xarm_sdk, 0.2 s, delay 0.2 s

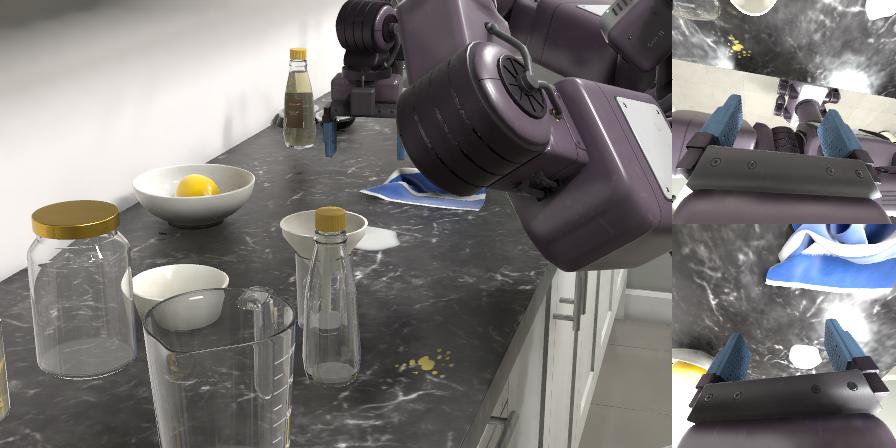R 668 -84 89, 1 0 -100, -99 -16 -1, 92. L 457 266 286, 0 0 -100, 0 -100 0, 94. Camera 195 1401 488, 31 -90 -31, -94 -33 -1
right.set_servo_cartesian([667.6, -84.3, 88.8, -179.7, -0.3, -80.6])
right.set_gripper_position(828)
left.set_servo_cartesian([456.7, 266.2, 286.3, 179.9, 0.0, 0.0])
left.set_gripper_position(850)

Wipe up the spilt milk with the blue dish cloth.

right.set_servo_cartesian([602.7, -127.7, 73.5, -179.9, -0.4, -95.1])
left.set_servo_cartesian([456.6, 266.4, 286.4, 180.0, 0.0, 0.0])
